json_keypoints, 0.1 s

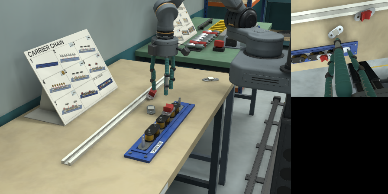R 394 208 952, 0 1 -100, 56 -83 -1, 64. Base. Camera -81 1454 1471, 37 -84 -39, -91 -41 0
{"arm": {"points": [393.9, 206.8, 1072.0, 370.5, 242.8, 952.4, 417.7, 173.8, 951.6]}, "base": [0.0, 0.0, 0.000]}

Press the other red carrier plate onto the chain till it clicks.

{"arm": {"points": [425.7, 164.9, 1067.3, 401.2, 198.9, 947.3, 450.4, 131.4, 947.3]}, "base": [0.0, 0.1, 0.000]}
